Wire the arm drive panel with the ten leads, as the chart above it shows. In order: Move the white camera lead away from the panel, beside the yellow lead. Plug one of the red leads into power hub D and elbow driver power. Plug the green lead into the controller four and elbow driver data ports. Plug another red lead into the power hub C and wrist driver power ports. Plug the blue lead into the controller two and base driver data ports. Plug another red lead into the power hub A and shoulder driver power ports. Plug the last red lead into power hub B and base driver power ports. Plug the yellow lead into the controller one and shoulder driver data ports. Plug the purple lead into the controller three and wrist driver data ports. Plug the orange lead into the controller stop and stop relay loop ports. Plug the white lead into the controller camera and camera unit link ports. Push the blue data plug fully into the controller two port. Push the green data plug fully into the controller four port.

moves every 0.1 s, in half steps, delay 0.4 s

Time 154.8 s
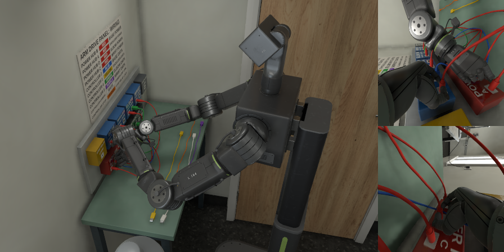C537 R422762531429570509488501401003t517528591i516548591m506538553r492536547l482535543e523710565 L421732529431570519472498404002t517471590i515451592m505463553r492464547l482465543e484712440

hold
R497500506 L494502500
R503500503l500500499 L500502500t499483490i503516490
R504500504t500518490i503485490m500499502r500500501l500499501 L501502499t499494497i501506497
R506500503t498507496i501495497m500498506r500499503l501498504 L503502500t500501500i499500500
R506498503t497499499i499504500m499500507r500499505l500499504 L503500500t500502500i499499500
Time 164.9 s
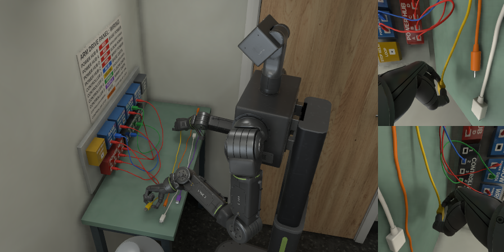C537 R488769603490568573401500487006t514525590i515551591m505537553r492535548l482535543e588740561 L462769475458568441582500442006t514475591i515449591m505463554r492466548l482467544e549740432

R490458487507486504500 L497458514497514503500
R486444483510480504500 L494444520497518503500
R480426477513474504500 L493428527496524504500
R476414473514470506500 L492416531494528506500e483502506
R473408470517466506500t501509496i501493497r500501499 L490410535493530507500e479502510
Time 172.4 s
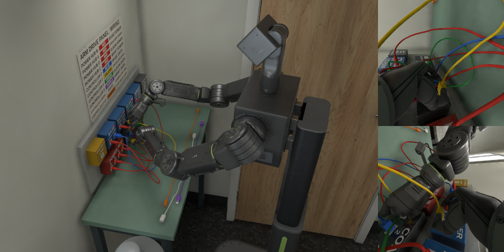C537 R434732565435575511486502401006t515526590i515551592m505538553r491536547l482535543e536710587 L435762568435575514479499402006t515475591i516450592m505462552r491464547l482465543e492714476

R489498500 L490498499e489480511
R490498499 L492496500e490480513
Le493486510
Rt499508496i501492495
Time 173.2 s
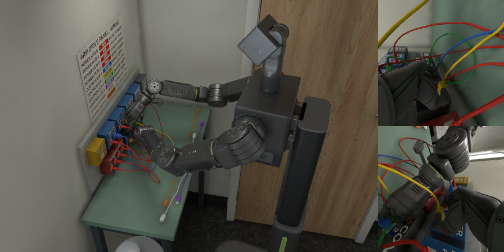C537 R431732566436576512485502401006t516526590i515551592m505538553r491536547l482535543e534708586 L433762569435575513480500402006t515475591i516450592m505462552r491464547l482465543e489709477

Rt500517491i501485491 Lt501482491i501515491
Rt500517491 Lt501481489i501517489
hold
Lt501483491i503515491
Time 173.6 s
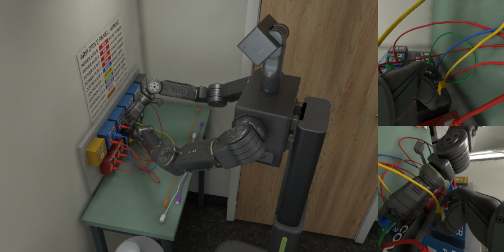C537 R431732566436576512485502401006t516525590i520550592m505538553r491536547l482535543e533708586 L432762569435575513480500402006t516475591i518450592m505462552r491464547l482465543e489709477

Lt500488494i502510494
Lt500490495i501509495
R499498496501500504500t502521488i502481487 L501498499501500504500t500487494i501512493
R497498497503500511500t503522487i503480486 L500498497501502510500
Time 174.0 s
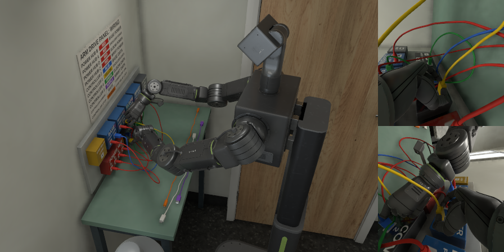C537 R431732566436576512485502401006t515526590i517550592m505538553r491536547l482535543e533708586 L432762569435575513480500402006t516475591i516450592m505462552r491464547l482465543e489709478

R496498496504502518500t503523486 L499498496504504516500t501484492i503514492
R494498497504502524500 L496498496506504520500t501485493i503513493
R494498500504502521500t502521487i504482487 L493498496504504518500t501483491i503515491
R492498500t501519489i503484489 L490498496t501481490i504517489
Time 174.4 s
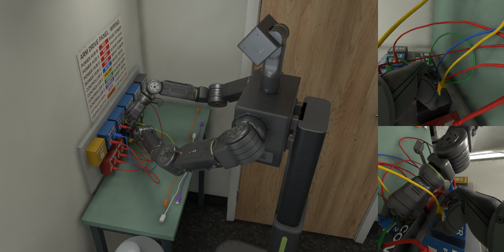C537 R431732566435575512484502401006t515526590i516551592m505538553r491536547l482535543e534709586 L432762569434574513480500402006t515475591i515450592m505462552r491464547l482465543e489709478

R487498501t501521488i504482488 L486500497501504507500t501483491i503515491
R483500503500498503500t501523486i504480486 L484500499t501481490i503517489
R480500503 L482500499t501479488i504519487
R480500503 L480500500t501477487i504520486
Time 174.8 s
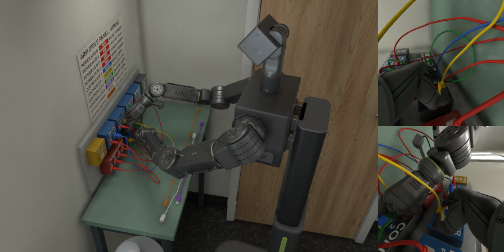C537 R430732566427567514483503401006t516526591i515551592m505538553r491536547l482535543e536711586 L432762569428567516478500402006t516475591i515450592m505462552r491464547l482465543e490711476

R480502503 L477500500t501475485i504522484e487474516
R482500501 L477500500e487472516
R480500503 L477500500500500500500e489472514
Le492478511
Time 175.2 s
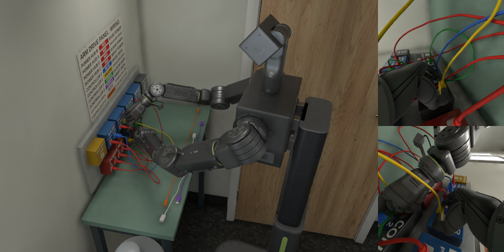C537 R429732566426566514484503401006t517526591i516551592m505538553r491536547l482535543e536711585 L431762569427566518476500403006t516475591i516450592m505462552r491464547l482465543e490710477

R483502503 L483502500
R487502501 L487502499
hold
R489502500
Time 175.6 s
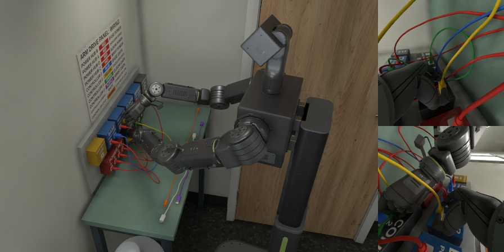C537 R428732566426566514484503401006t517526590i516551591m505538553r491536547l482535543e534710584 L429762569427566518475500403006t517475591i516450592m505462552r491464547l482465543e488707479

hold
L487502499
hold
hold
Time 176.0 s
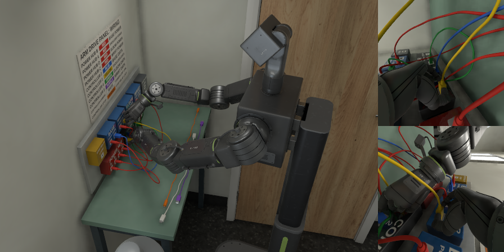C537 R428732567426566514484503401006t517526590i516551591m505538553r491536547l482535543e534710585 L429762569427566518475500403006t517475591i516450592m505462552r491464547l482465543e488706478

hold
R494502500 L494502497
R499502499t500518491i503484490 L499502496i504521484
R501502499t500506497i501494497 L501502496t500481489i503516489m500500503r500500501l500500501
Rt500499500i501500500 Lt499492496i501505496m500502506r500502505l501502504
R500500497t500498500i500501500 L501500496t498500499i499496499m500501506r500503506l501503505
R503498497t500498500i500502500 L501498496t498502499i499495499m500501507r500502506l501502505
R503494497t500498500i500502500 L503492497i499495500m500500505
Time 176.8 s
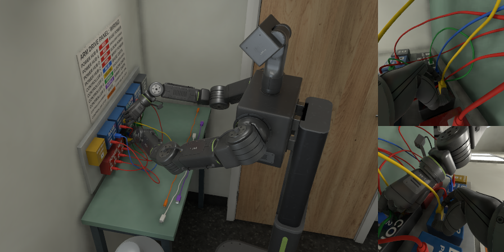C537 R428732566426566514484503401006t517526590i515551591m505538553r491536547l482535543e535711585 L430762569427566518476500403006t517475591i516450592m505462552r491464547l482465543e487707477

R504488499t500498500i500502500 L504488499t499502500i499496501l500500502
R510482496i500502500 L511482497i499496501r500500502
R520476494499498501500i500502500m500500501r500500501l500500501 L521476496t500500501l500500501
R534468497497500500500t499501500i499501500m500499505r500499503l500498502 L535466490500498500500t500499500i500499500e494512466
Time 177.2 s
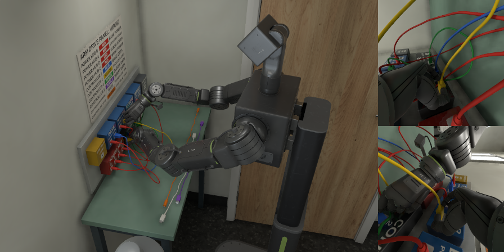C537 R428732566426566514484503401008t517524590i516552591m505538553r491536547l482535543e535711585 L429762569427566518476500403006t515475590i515448591m505464559r492466553l482467548e487708476

R547462504496504501500t498502500l500499502 L552456487500496500500i500502500
R559466528496512499500m500500505r500499505l501499504 L576446483500488497500
R568476554497518497500m500500505 L592440479500480494500
R574484573497524497500r500500503l500500502 L596438466500474494500
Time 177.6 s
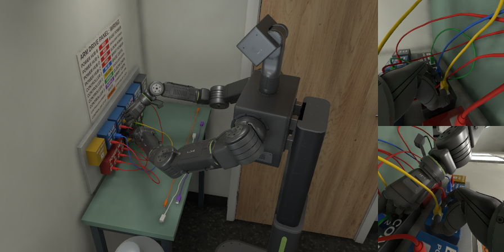C537 R429730566426566513484502401011t517522590i516554591m505538553r491536547l482535543e536711586 L430760569427566518476500403010t514477590i514443592m505464562r492466555l482467550e487709474

R575490580499526496500m500500503r500500502l500500501 L589438450500472497500
R569492575500524497500t499500500l500500501 L566446436500476497500
R560494565500522497500r500500502 L545454429500482500500
R545496548500516497500l500500501 L527468436500488500500
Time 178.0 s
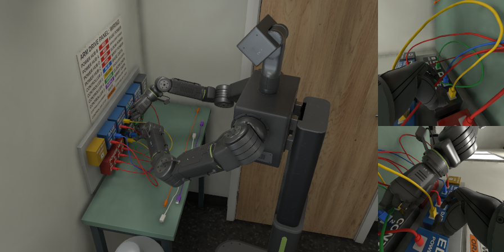C537 R437725570427566516479501402010t515524590i515555591m505537559r491534552l482534547e544713592 L441753567427567514480500402009t514476590i514445592m505464562r492466556l482467550e488714467

R533496535500512497500l500500501 L517476449500492500500
Rr500499501 L510486467
R510498510500504500500
hold
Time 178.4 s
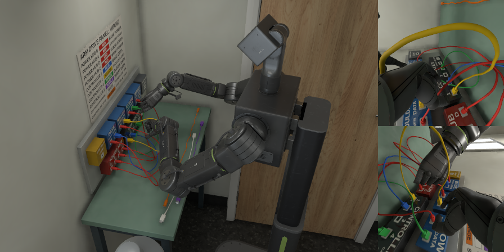C537 R448724582430567525467500406009t515524590i515555591m505537562r491534554l482534548e555713599 L452744558427568505493500400009t514476590i514445592m505464562r492466556l482467550e491720459

hold
hold
hold
hold
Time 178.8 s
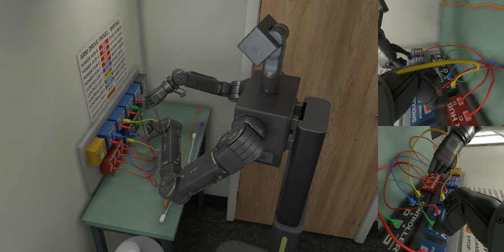C537 R452723587432568528462500408009t514524590i515555591m505537562r492534556l482534549e560713601 L454741552427568503496500400009t514476590i514445592m505464562r492466556l482467550e492721454

hold
L500498497
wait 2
L497500492
L494502483
L489502472
L486502463
L480504455
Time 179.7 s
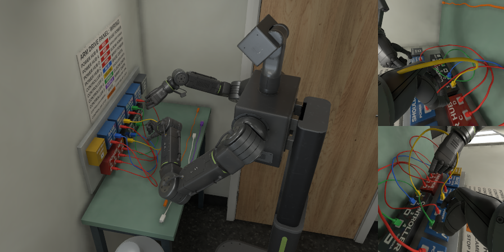C537 R452724587432568528461500408009t514524590i515555591m505537562r492534556l482534549e560713601 L454741552427568503497500400009t514476590i514445592m505464562r492466556l482467550e492721454

L477504449
L476506448
L479504453
L482504462
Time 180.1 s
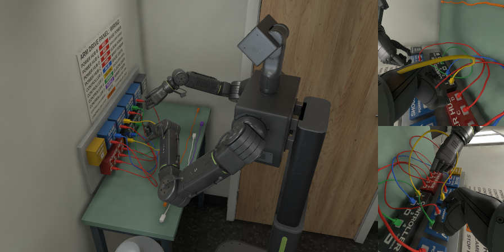C537 R452724587432568528462500408009t514524590i515555591m505537562r492534556l482534549e560713601 L452742548427568503497500400009t514476590i514445592m505464562r492466556l482467550e491721451

L486502469
L491500480
hold
hold
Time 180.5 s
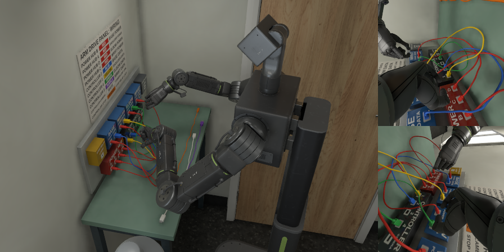C537 R452724587432568528462500408009t514524590i515555591m505537562r492534556l482534549e560713601 L448743541427568503496500400009t514476590i514445592m505464562r492466556l482467550e490720444

hold
hold
hold
hold
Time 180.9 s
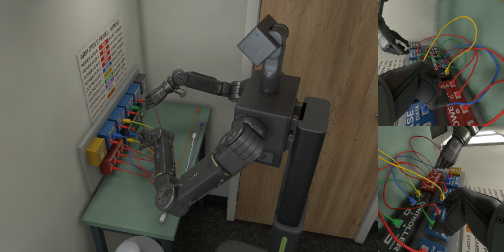C537 R452724587432568528461500408009t514524590i515555591m505537562r492534556l482534549e560713601 L447743538427568503496500400009t514476590i514445592m505464562r492466556l482467550e490719441

hold
B496498500
B484493500
B470487500
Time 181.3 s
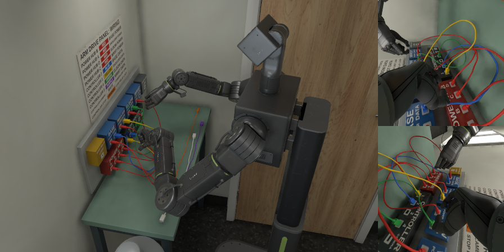C537 R452724587432568528461500408009t514524590i515555591m505537562r492534556l482534549e560713601 L447743538427568503497500400009t514476590i514445592m505464562r492466556l482467550e490719440

B461484500
B460483500
B468486500
R492502500 B483493500
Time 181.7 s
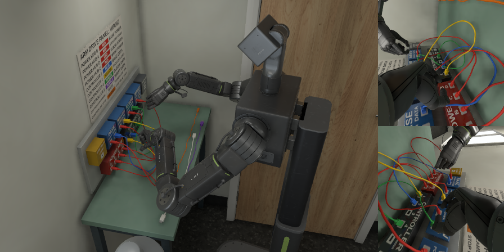C537 R457724587433569528462501408009t514524590i515555591m505537562r492534556l482534549e567713601 L452744538428569503497500400009t514476590i514445592m505464562r492466556l482467550e497719441

hold
hold
hold
L507496499
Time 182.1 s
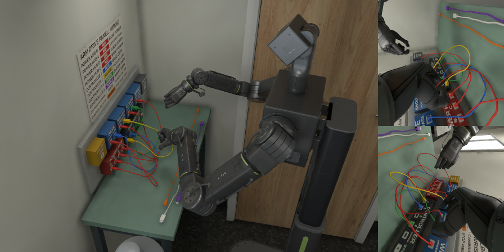C537 R476722588432567528461500408009t514524590i515555591m505537562r492534556l482534549e581713602 L470742539426568503497500400009t514476590i514445592m505464562r492466556l482467550e511719441

hold
hold
hold
hold
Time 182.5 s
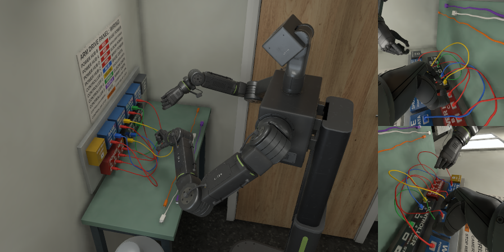C537 R471724588433568528462500408009t514524590i515555591m505537562r492534556l482534549e580713601 L466744538427569503497500400009t514476590i514445592m505464562r492466556l482467550e511719441

hold
R503498497
hold
hold
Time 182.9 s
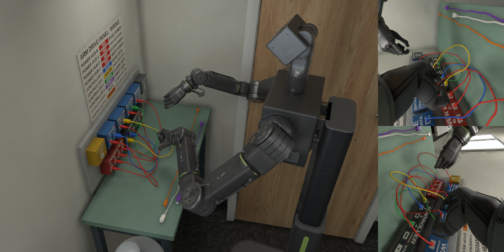C537 R473724588433568528461500408009t514524590i515555591m505537562r492534556l482534549e580713602 L467743538427568503497500400009t514476590i514445592m505464562r492466556l482467550e511719441

hold
R507502504500506500500t500498500i499503500 L504500490500496500500t500503500i500498500
R514508511500512500500 L510500479500492500500
R527514521500520500500 L518502465500486500500
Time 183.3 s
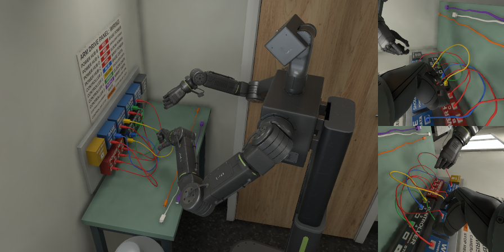C537 R473723588432568528461500408009t514524590i515555591m505537562r492534556l482534549e581713602 L468743538427568503497500400009t514476590i514445592m505464562r492466556l482467550e511719441

R534520531501528501500 L525504452500480500500
R545526542500536500500 L534506438500474500500
R552532549500544500500 L539508426500470500500
R557536554500548500500 L541508419499466501500
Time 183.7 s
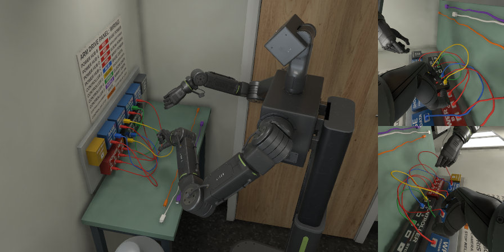C537 R475725590434568532457500410012t514522590i514557591m505537562r492534556l482534549e583714602 L468743536427569500500500400012t514478590i514443592m505464562r492466556l482467550e512720440

R558538555500550500500 L542508415499464501500
R559538556501550501500 L542508415499464501500
R559538556503552500500 L541508414499462501500
R559538556501552499500e545538463 L542508415500462500500
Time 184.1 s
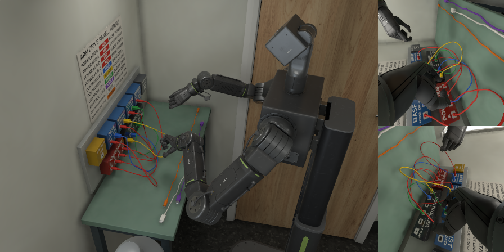C537 R482730598442568545439500421013t514522590i514558591m505537562r492534556l482534549e592716602 L474745525428569490514500401012t514479590i514443592m505464562r492466556l482467550e518724434

R561540558501552499500e540540458 L539510418500462500500e566530470
R561540558500552500500 L537520426500464500500e581538484
R561540558500552500500 L532532439499464501500e598546501
R561538558501552499500 L527546453499464501500e600546518
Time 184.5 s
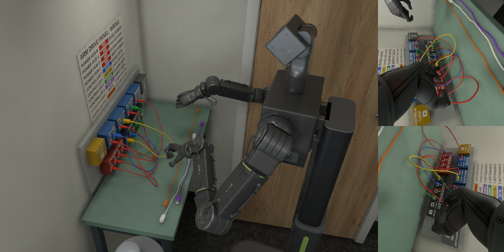C537 R492736607456568559420500440013t514522590i514558591m505537562r492534556l482534549e601721598 L480746512431568476533500406012t514479590i514443592m505464562r492466556l482467550e525728427

R562542556501552499500 L520558466499462501500e599542531
R559558554501550499500 L517566472499462501500e593538539
R557578548503544500500 L517568477497464500500e591532545
R548596537503536500500 L517566480497466500500e586528547
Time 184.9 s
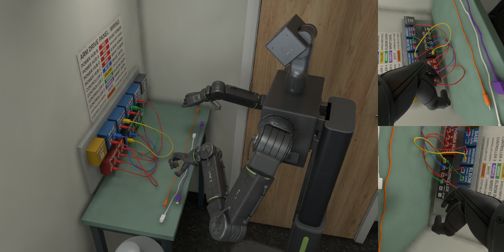C537 R501741616471569567408499461013t514522590i514558591m505537562r492534556l482534549e605725593 L485749502436569465549501413012t514479590i514443592m505464562r492466556l482467550e534732424

R541602530501526499500 L516560482499468501500e579520548
R534596520501518499500 L513552484499474501500e565514542
R525582514500514500500 L511542486500478500500e552510535
R520560508 L507530490500484500500e541506530
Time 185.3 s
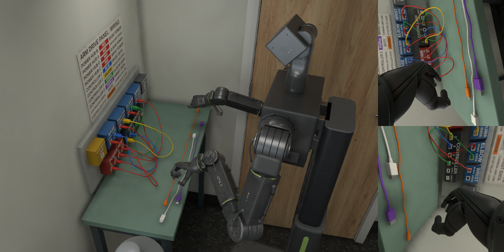C537 R511753625491568573401500488013t514522590i514558591m505537562r492534556l482534549e610732583 L488760497446569452567500425012t514479590i514443592m505464562r492466556l482467550e553739431

R513538504500506500500 L506520492e531504523
R507520501 L504512496500494500500e521502516
hold
hold
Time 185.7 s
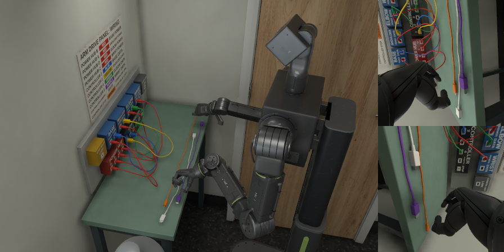C537 R515765628497568573400500496013t514522590i514558591m505537562r492534556l482534549e611734578 L489767495452568445575500434012t514479590i514443592m505464562r492466556l482467550e560741436

hold
hold
R501510496 L501512499i500499500
R501524496 L501524499
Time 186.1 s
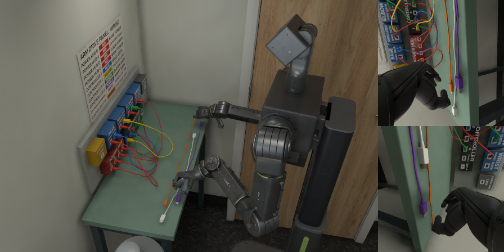C537 R517769629499568573400500498013t514522590i514558591m505537562r492534556l482534549e611735576 L490769494454568443578500437012t514479590i514443592m505464562r492466556l482467550e564741439

R500538494 L501540501
R500546494 L501548501
R500546494 L501548501
R500542494 L501542499
R501530496 L501532499
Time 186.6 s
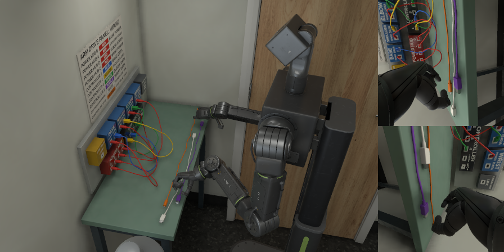C537 R517771629499568573400500498013t514522590i514558591m505537562r492534556l482534549e610736575 L490771494454568443578500437013t514479590i514442592m505464562r492466556l482467550e565741439

R501522496 L501522499
R501510499 L501512499
R501504499t500503500i500497500l501499501 Lt500497500i500503500
Rt501505500i501495500 L503502500t500495500i500505500
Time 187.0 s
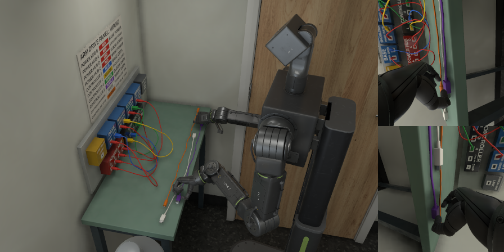C537 R516778628499568573400500498013t514522590i514558591m505537562r492534556l482534549e609736573 L490778495454568443578500437013t514479590i514442592m505464562r492466556l482467550e565741439

R501502496
Ri501495500 L503502500i501505500
Ri500495500 L504502499499500499500i501506499
Rt500500499i500497498r500500499 L504502499t501500499i501504498
